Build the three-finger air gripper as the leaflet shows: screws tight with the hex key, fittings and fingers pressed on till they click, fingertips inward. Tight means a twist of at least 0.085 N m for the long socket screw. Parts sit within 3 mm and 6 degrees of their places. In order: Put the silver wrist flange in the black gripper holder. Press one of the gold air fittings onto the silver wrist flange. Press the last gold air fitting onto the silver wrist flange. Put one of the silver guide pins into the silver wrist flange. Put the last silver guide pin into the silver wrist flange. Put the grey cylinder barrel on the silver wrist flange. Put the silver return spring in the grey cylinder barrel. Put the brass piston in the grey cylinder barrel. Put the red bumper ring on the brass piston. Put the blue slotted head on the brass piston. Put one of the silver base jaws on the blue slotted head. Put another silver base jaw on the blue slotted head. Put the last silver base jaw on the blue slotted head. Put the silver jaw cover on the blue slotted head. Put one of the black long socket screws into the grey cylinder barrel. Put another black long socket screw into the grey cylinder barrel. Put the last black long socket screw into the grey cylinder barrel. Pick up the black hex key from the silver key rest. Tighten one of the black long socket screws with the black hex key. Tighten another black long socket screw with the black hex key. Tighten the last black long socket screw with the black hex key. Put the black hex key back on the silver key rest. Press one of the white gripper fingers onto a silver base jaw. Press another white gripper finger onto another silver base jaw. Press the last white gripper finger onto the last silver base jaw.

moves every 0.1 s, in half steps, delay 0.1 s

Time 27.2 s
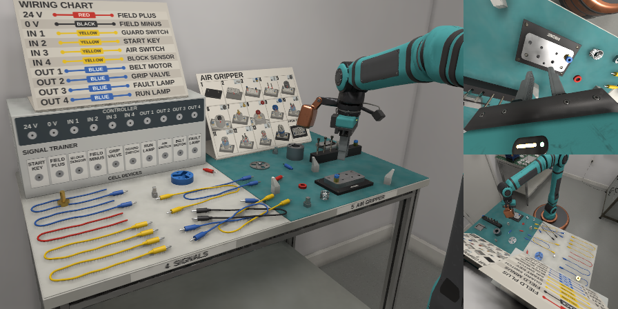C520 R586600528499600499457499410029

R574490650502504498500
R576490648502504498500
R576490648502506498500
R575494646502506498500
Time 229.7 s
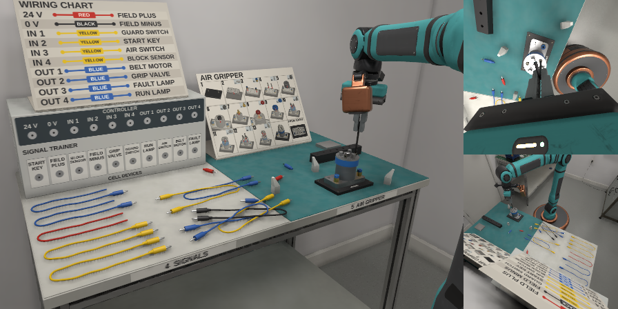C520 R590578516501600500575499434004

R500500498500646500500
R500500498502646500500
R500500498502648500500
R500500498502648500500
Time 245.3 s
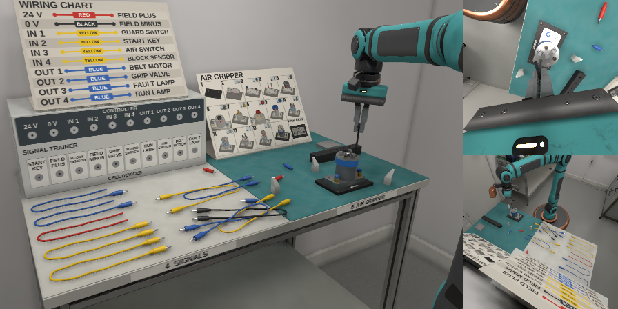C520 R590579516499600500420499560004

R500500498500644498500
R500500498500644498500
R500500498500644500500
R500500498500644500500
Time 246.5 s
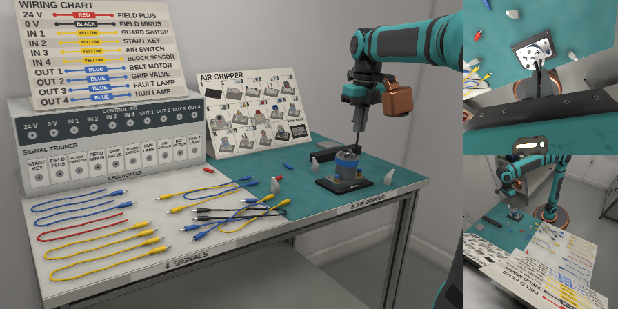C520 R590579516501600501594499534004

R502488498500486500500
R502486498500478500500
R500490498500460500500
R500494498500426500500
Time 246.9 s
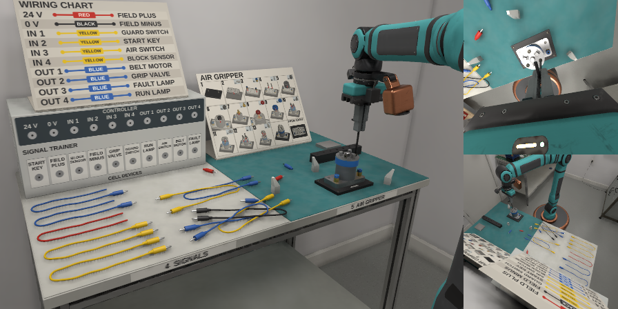C520 R590577516500600500591499542004

R500496498500396500500
R500498498500372500500
R500498498500362500500
R500498498500358500500
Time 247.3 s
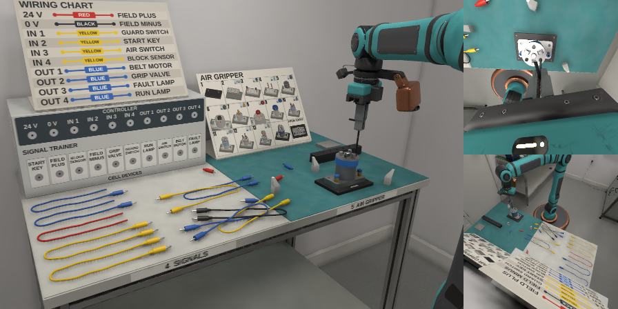C520 R590577516500600500553500585004

R500498498502358500500
R500498498502358500500
R500498498502358500500
R500498498502356500500
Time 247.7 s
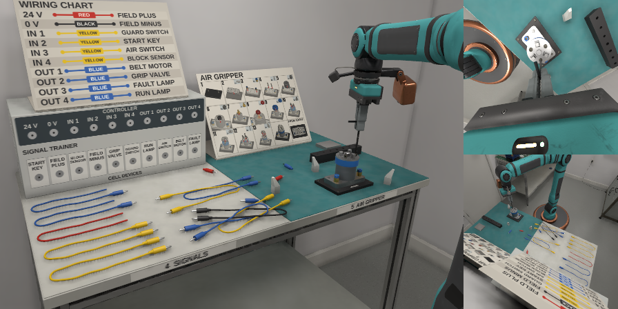C520 R590577516500600500476500597004

R500498498502356500500
R500498498500356500500
R500496498500356500500
R500496498500358500500
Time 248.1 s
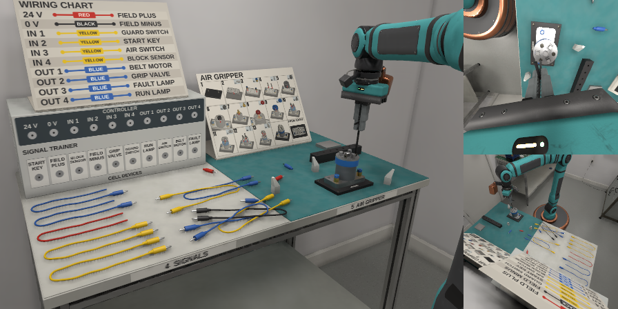C520 R590577516500600500419500559004

R500498498500358500500
R500498498500358500500
R500498498500356500500
R498498498500356500500
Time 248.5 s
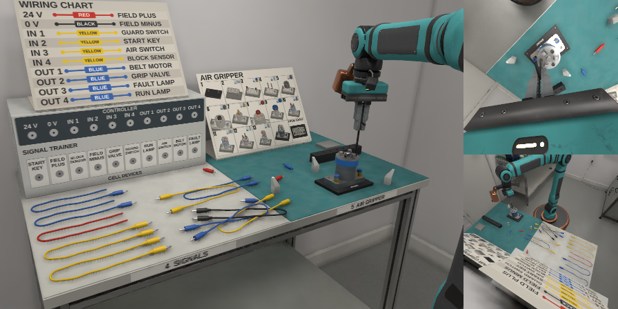C520 R590577516500600500404500473004

R498498498500356502500
R500498498500356502500
R500498498500356500500
R500498498500358500500
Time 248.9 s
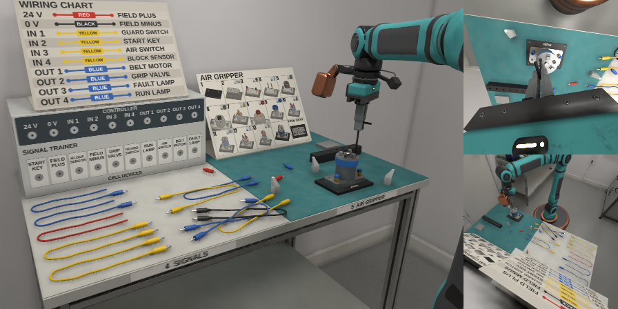C520 R590577516500600500445500417004

R500498498500358500500
R500498498498358500500
R500498498498356498500
R500498498500372498500
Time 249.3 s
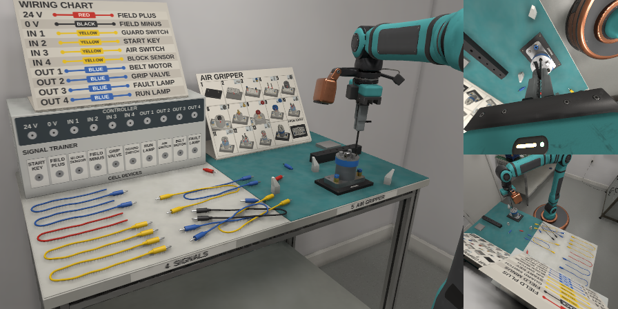C520 R590577516500600500531500405004

R500498498500396498500
R500498498500430500500
R500500498
R500502498
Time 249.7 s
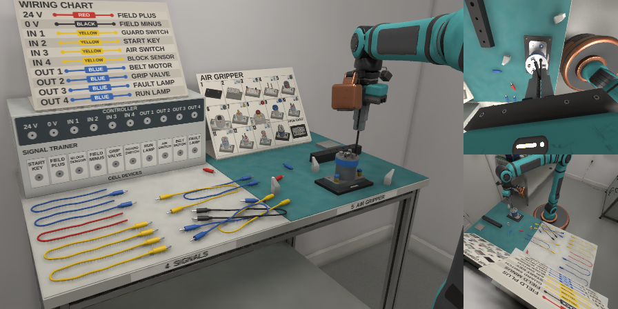C520 R590577516500600500577500436004

R500504498
R500506498
R500506498
hold
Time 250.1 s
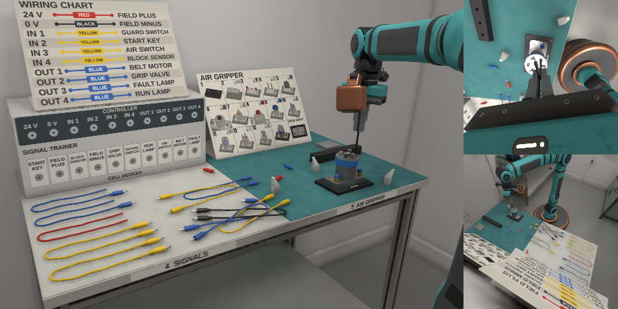C520 R590578516500600500579500439004

R500502498
hold
hold
R500500498500526500500
R500500498500558500500
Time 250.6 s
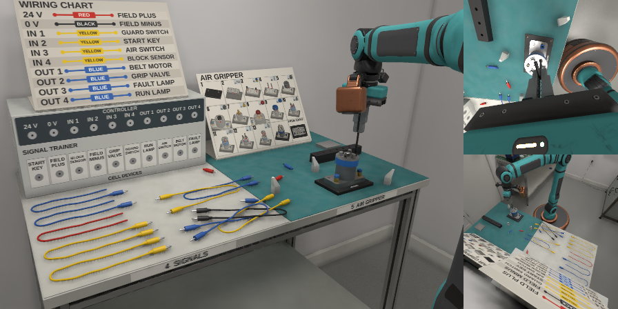C520 R590579516500600500579500439004

R500500498500594500500
R500500498500620500500
R500500498500636502500
R500500498500642502500
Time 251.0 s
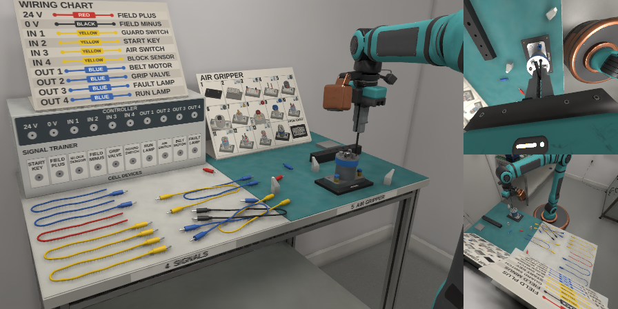C520 R590579516501600500548500412004

R500500498500644502500
R500500498500644500500
R500500498500644500500
R500500498502644500500
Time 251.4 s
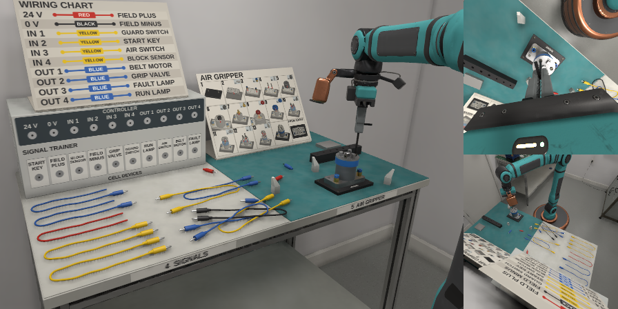C520 R590579516500600499461499408004

R500500498502644500500
R500500498502644500500
R500500498500644500500
R500500498500644500500
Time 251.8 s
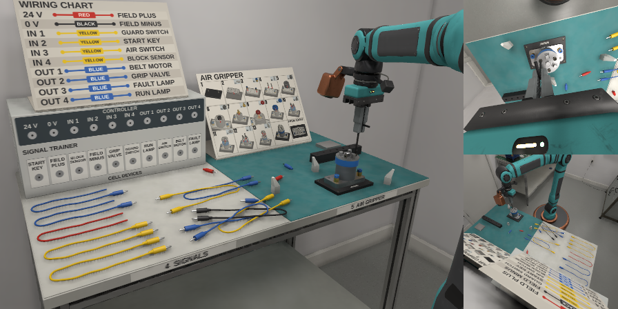C520 R590579516499600500411499455004

R500500498500644500500
R500500498500644498500
R500500498500644498500
R500500498500644498500
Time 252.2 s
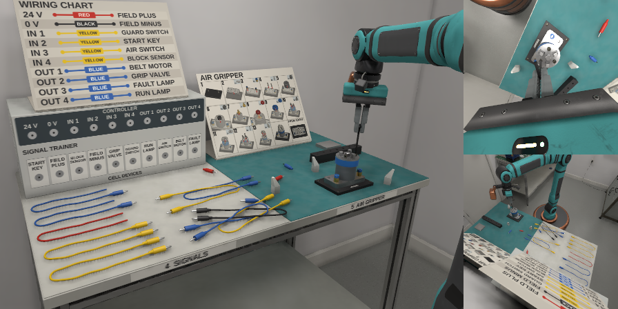C520 R590579516499600500406499533004

R500500498500644500500
R500500498500644500500
R500500498500644500500
R500500498498644500500
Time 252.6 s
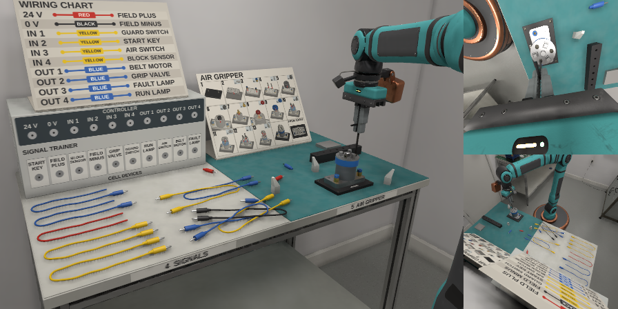C520 R590579516499600501459499591004

R500500498498644500500
R500500498498644500500
R500500498500644500500
R500500498500642500500
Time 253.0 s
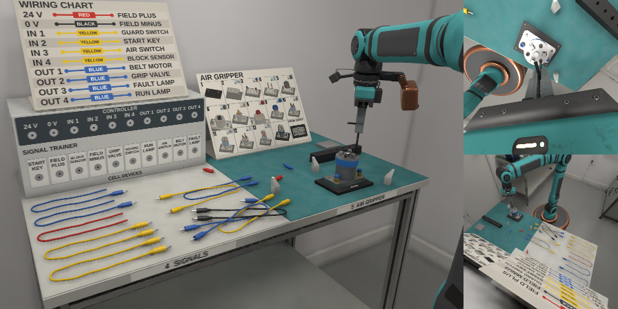C520 R590579516500600500537500593004

R500500498500630500500
R500500498500610500500
R500498498500564500500
R500496498500516500500
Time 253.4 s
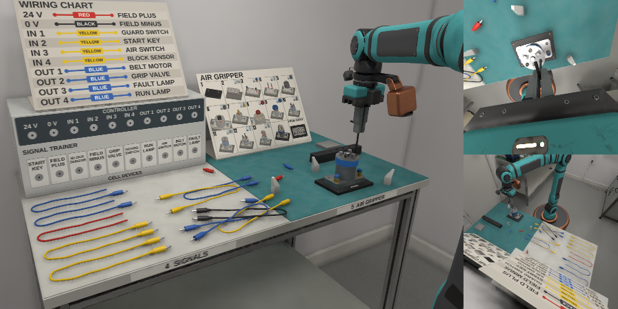C520 R590579516500600501593499538004

R500492498500490500500
R500488498500486500500
R500488498500478500500
R500490498500460500500
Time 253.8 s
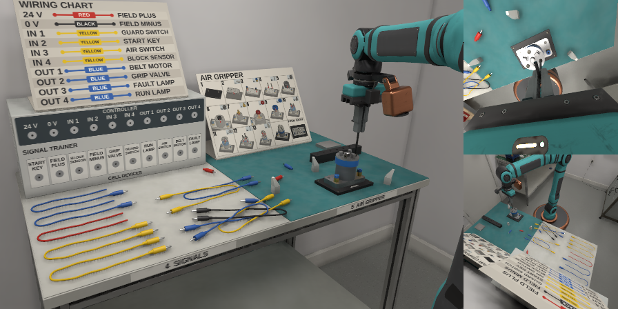C520 R590578516500600500593499538004

R500494498500426500500
R500496498500394500500
R500498498500372500500
R500498498500362500500
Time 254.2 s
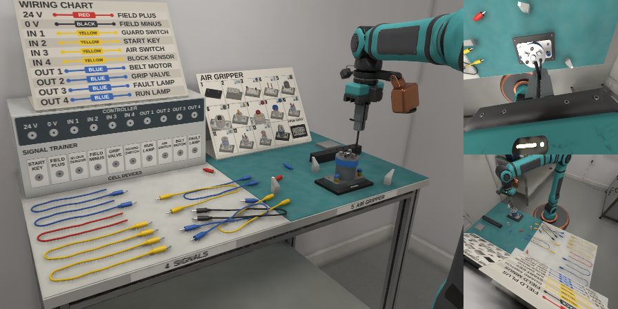C520 R590577516500600500575500567004

R500498498500360500500
R500498498502358500500
R500496498502358500500
R500496498502356500500
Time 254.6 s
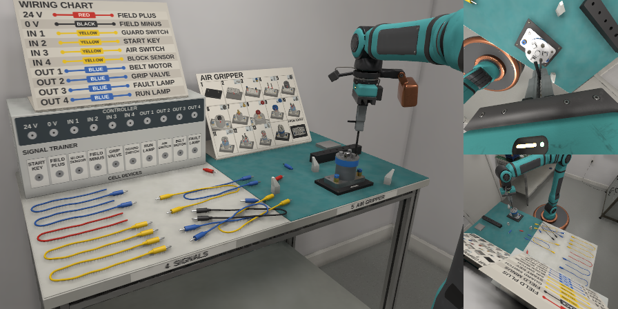C520 R590577516500600500496500600004

R500496498502356498500
R500498498502356500500
R500498498500358500500
R500498498500358500500
